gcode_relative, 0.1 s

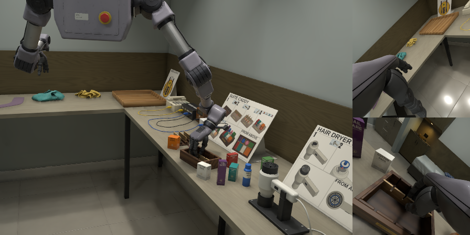R 94 -468 45, -4 7 -100, -55 83 8, 9, tips 15 36 124, 22 60 125, 5 60 125, -12 41 58, -28 39 53. L 592 425 327, 0 0 -100, -100 0 0, 96, tips 15 12 123, 26 -105 124, 5 -106 125, -16 -106 122, -40 -102 103. Base. Camera -1449 -273 668, 96 -5 -28, -4 -100 5

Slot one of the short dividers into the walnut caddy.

T1 G91 G1 X0.0 Y0.0 Z0.5
T1 M100 (ring) 0.1 -0.5 2.7
T1 M100 (little) 0.2 -0.6 1.8
